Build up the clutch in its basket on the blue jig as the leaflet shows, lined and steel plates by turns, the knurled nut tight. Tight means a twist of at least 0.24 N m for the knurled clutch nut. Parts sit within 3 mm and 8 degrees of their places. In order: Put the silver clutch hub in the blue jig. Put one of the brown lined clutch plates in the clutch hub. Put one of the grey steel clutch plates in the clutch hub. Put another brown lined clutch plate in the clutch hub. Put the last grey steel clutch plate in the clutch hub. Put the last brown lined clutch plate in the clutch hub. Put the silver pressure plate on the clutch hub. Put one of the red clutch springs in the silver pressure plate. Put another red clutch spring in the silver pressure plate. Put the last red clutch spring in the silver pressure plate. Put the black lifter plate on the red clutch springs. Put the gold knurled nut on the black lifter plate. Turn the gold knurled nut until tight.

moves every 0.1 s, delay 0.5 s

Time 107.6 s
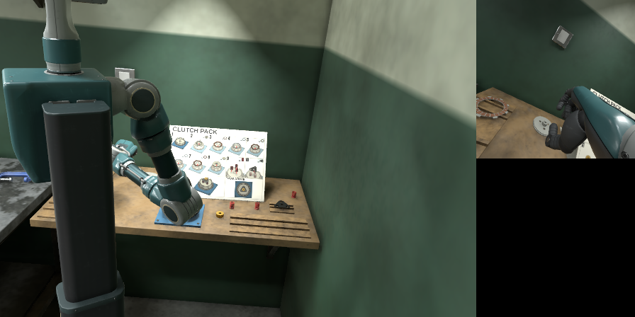C522 R401645585488580559511442581016t517525607i517569607m506543574r490540566l479539560e471636490

R448521536474497489500e445485574
R455520545472498486500e445471582
R465522546475498487500e452463573
R474526542480498490500e455464553
R486527533488499493500e465473530
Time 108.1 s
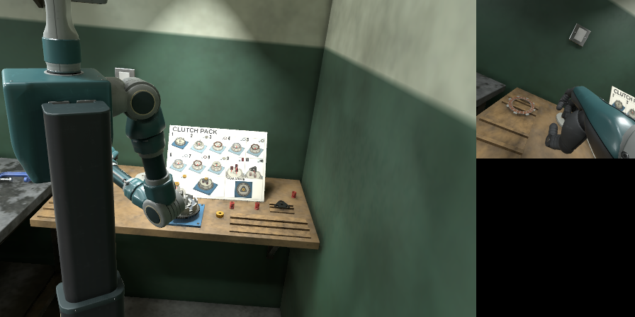C522 R376653583480588544507457590016t517525607i517569607m506543574r490540566l479539560e450639500

R494525522495500497500e477484515
R499517510
hold
R501501499
R501500499500500500500
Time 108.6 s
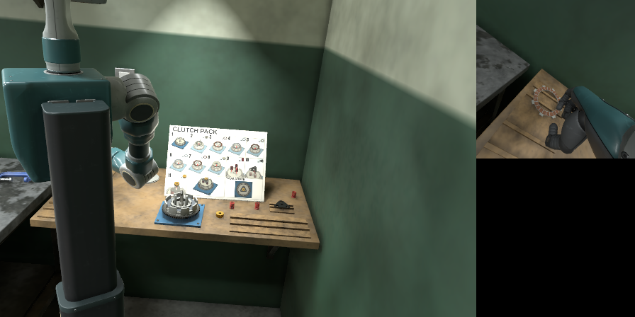C522 R357667604499600503499497600016t517525607i517569607m506543574r490540566l479539560e426624531

R500500499
R499500499
R500507500500501500500
R501515502500503500500
R502520502500503500500
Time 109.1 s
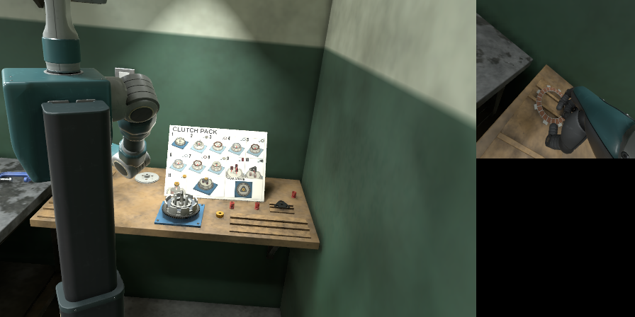C522 R357673609500600500499500600016t517525607i517569607m506543574r490540566l479539560e424622533

R501519502501503500500
R501517500
R500514499
R500508499
hold
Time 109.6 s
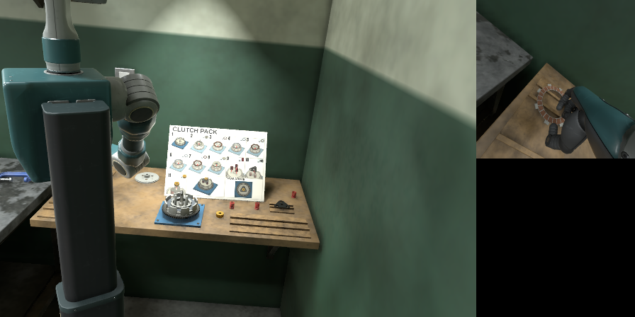C522 R357677609500600499502501600016t517525607i517569607m506543574r490540566l479539560e421622532

R500501498i500501501
hold
Rt501502500i500500502
Rt501505500i500496501
hold
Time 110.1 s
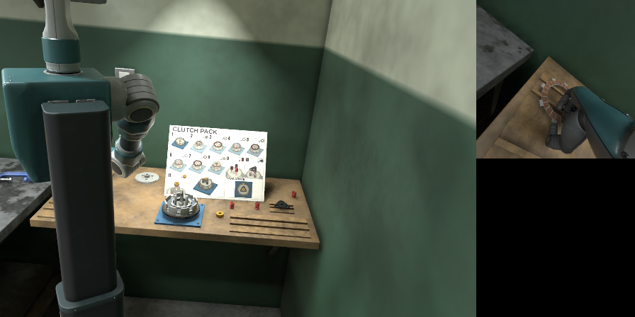C522 R357684610500600500504500600016t517525607i517569607m506543574r490540566l479539560e419621532

Ri500495501
Rt500502500i501496501
Ri501495501
Rt500502500i501495500
Rt500499499i500499499
Rt500502498i500497498m500500499r500500499l500500499
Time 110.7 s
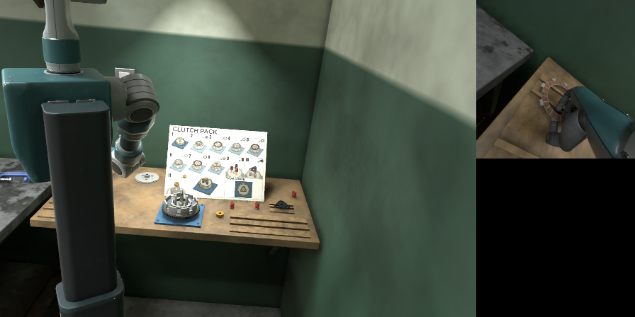C522 R357684610500600501504499600010t518529607i517565607m506543574r490540566l479539560e420621532

Rm500500497r500500497l500500498
Rt500504499i500497499l500500497
Ri501496499m500500497r500500497
Rm500500498r500501498l500501498
Rm500500498
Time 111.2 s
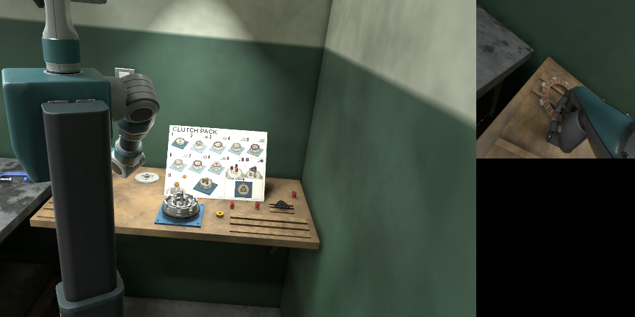C522 R357685610500600500504500600008t517530606i518561607m506543574r490540566l479539559e419622532

hold
hold
R500496499
R500492499
R500485499
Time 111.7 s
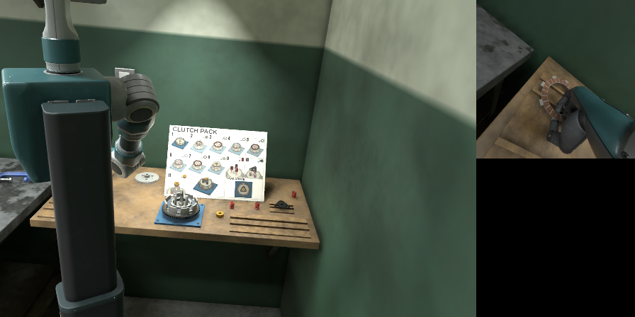C522 R357685610500600500504500600006t517531607i518561608m506544569r490541562l478540556e420622532

R500480499t501505498i501494498m500500499r500500499l501500499
R499476499500500500500
R499474498t501506497i501493497m500501498r499501498l500500498
R499476498t501507497i501492496m500501498
R500481499t501508496i501491496m500500498r500501498
R500489499
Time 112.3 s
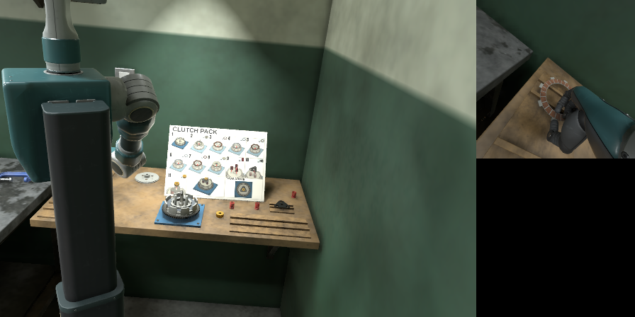C522 R357681610500600500504500600006t517531606i518561608m506543569r490541562l478540556e421622532

R500495499t501510495i501490495m500500498r500501498l500501498
hold
hold
R501492490m500501498r500500498
R504485481502500500500e514507497
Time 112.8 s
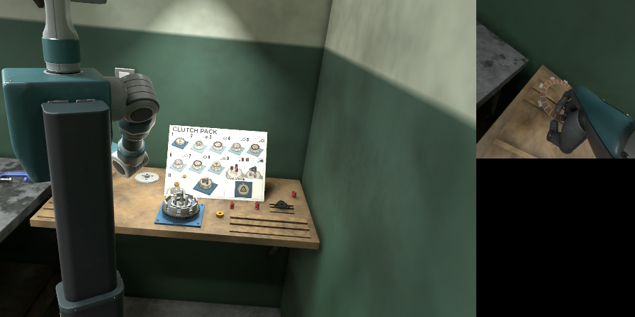C522 R357670610500600500504500600006t517531607i518560608m506544566r490542559l478540554e422621533

R514481472505499500500e531512494
R525481467508497500500e543516488
R535483465511496501500e552517481
R540486465513495501500e558515478
R543488465514495500500e561510477
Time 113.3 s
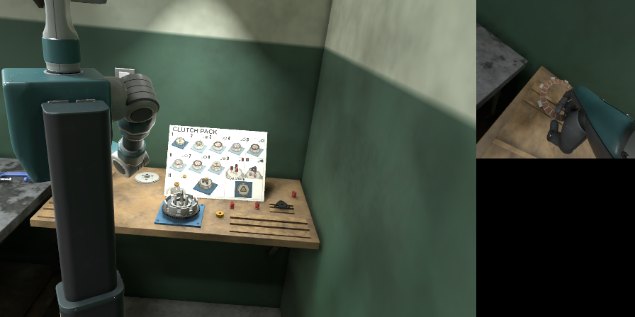C522 R357667608500600500504500600006t517531607i518560608m506545564r490543557l478541552e425623532

R544488466514495500500
R544489467512495501500
R545491468511495501500
R546493469509495500500e563483479
R547494470506494500500
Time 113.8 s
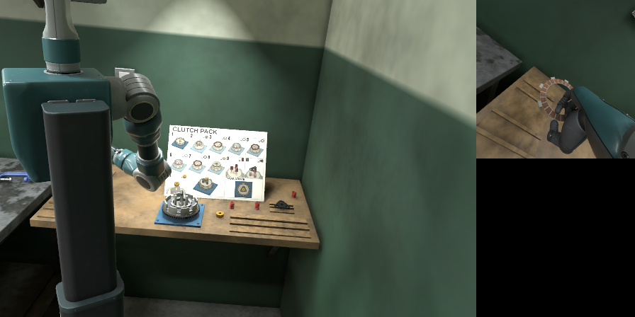C522 R373658592498598519498481598007t517531607i518560608m506545563r490543556l478541552e452631522

R547496472503494500500t502511494r500501500l500501499
R548499473501495500500
R549500474500495499500e558450490
R549501475498494499500e553439497
R546502477497494499500e546434502
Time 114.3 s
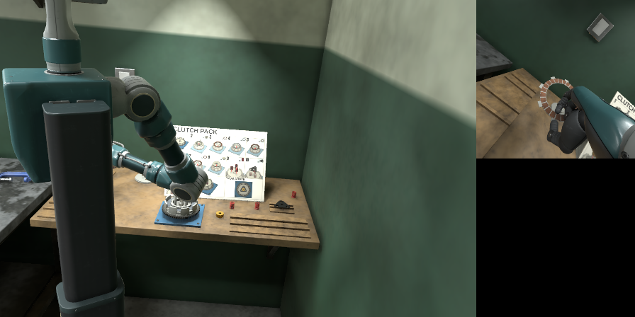C522 R396653576495593538489462592007t517531607i518560608m506545563r490543556l478541552e484625510

R542503479497495499500e534435506
R532502483498496499500e522444511
R522501488498498499500e511455517
R511500494499499499500
hold
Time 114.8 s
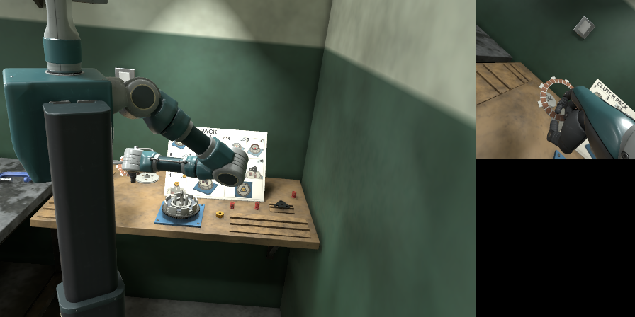C522 R421653562491593537479462590007t517531607i518560608m506545563r490543556l478542551e513598505

hold
hold
B500500499
B500500490
B499500473
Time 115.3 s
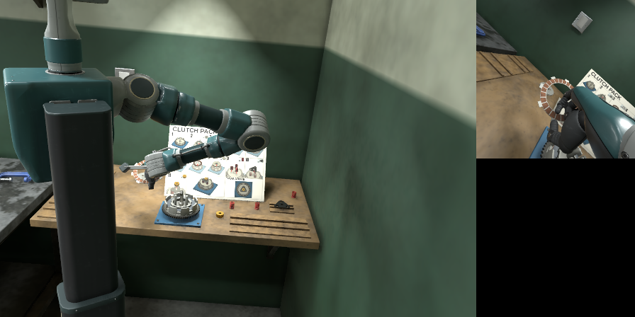C522 R434653556490594533474465590007t517531607i518560608m506545563r490543556l478542551e519579510

B499499454
B499499441
B499499436
B499499439
B499499449
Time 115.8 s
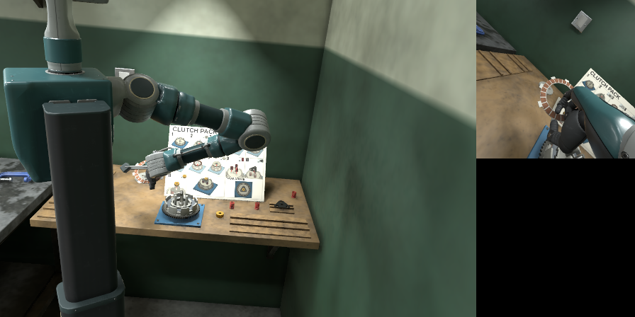C522 R437653555492594533477466591007t517531607i518560608m506545563r490543556l478542551e521579507

B500499465
B500500484
hold
hold
hold
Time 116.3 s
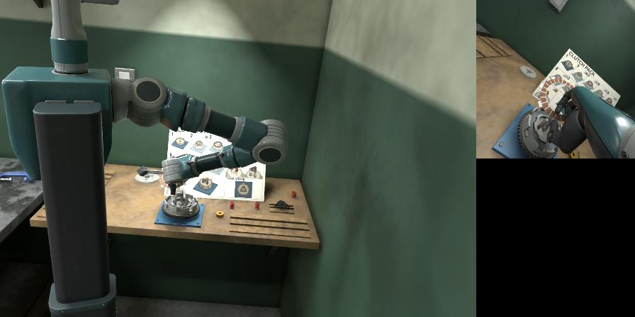C522 R462653547499594535497465594007t517531607i518560608m506545563r490543556l478542551e532579483

hold
hold
R500507499
R501514499
R501517498
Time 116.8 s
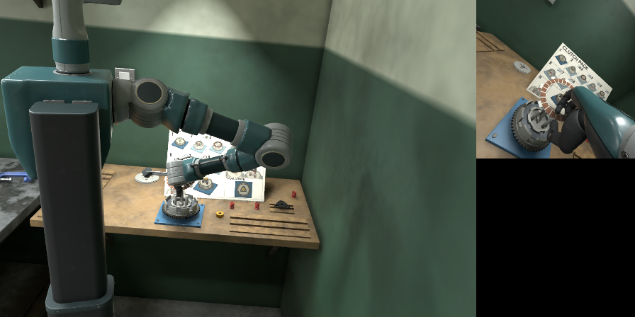C522 R463653546500594535499465594007t517531607i518560608m506545563r490543556l478542551e532580480

R501515498
R500509499
hold
hold
hold
hold
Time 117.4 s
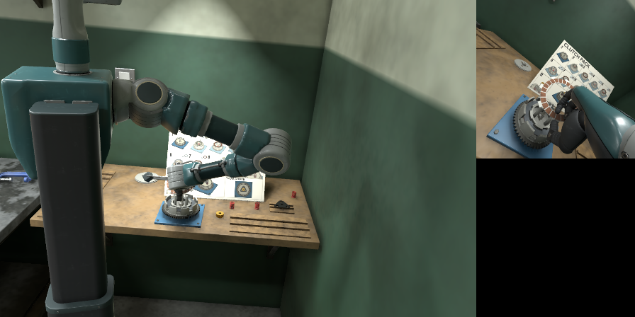C522 R464659546500594535499465594007t517531607i518560608m506545563r490543556l478542551e531584476

hold
hold
R498500500500501500500
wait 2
R499499499
R499501499500499501500
R498509500499498508500
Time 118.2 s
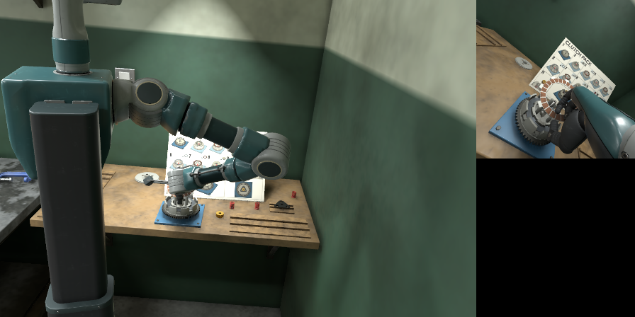C522 R464660546500594535499465594007t517531607i518560608m506545563r490543556l478542551e531585475

R497517500499498515500
R498519500499498513500
R499518499e497508494
R499516500500499502500
R498515500500500501500
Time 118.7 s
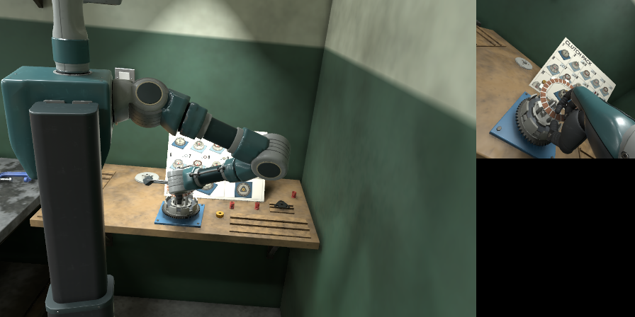C522 R463662546495594534500466594007t517531607i518560608m506545563r490543556l478542551e531585475

R498509499
R499503499
hold
Rt503511494i502491496
Rt503510494i501492496
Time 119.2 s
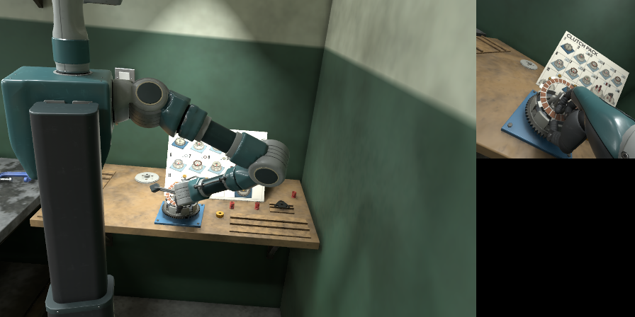C522 R462671546483593533502467594006t517531607i518560608m506545563r490543556l478542551e529590471

Rt503507496i501494498
Rt502506496i501496498
Rt501505497l501499501
Rt500504497i500497498m500499502r500499501
Rt500503498m500499503r500499502l501499502
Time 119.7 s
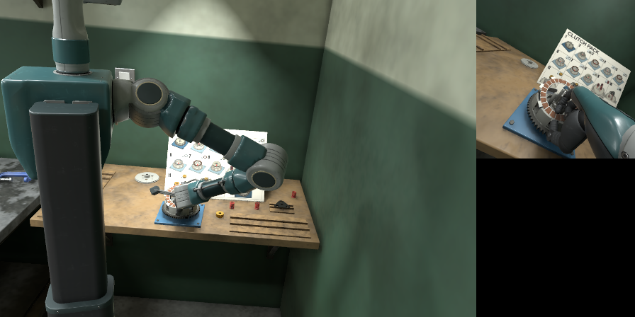C522 R462672546483593533502467594007t518531607i518560608m506545563r490543556l478542551e529591470

Rt500502499i500497499
Rt500501500i500499500m500501499r500501500l500501500
Rt500499500i501500500m500501497r500501498l500501499
Rt500498500i500501500
Rt500497500i500502499m500500499r500500499
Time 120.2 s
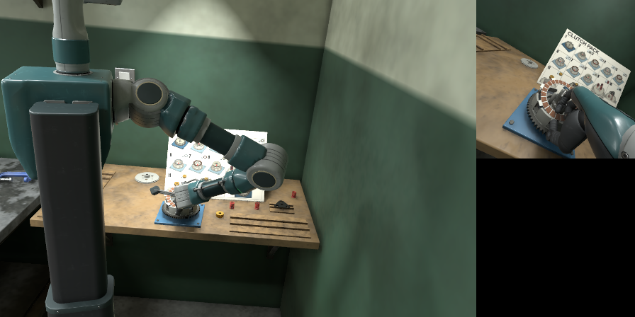C522 R462672546483593533502467594006t518532607i518561609m506544565r490542558l478541552e529591470

Rt500497500i499504499m500500501l500499500
Rt500499500m500499505r500499502l500500502
Rm500500506r500497504l500498505
Rm500500506r500498507l500499503
Rt499501500m500500505l501497504
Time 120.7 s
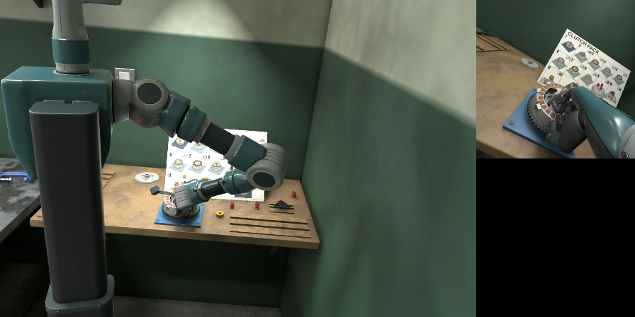C522 R462672546483593533502467594009t518529607i518562609m506545563r490543556l478542551e529591470

R499498500i500499500m500499505r500500504l501499503
R499490500l501499503
R500478500r500500502
R500460500l500500501e513460523
R499448502503501499500l500500501e514450531
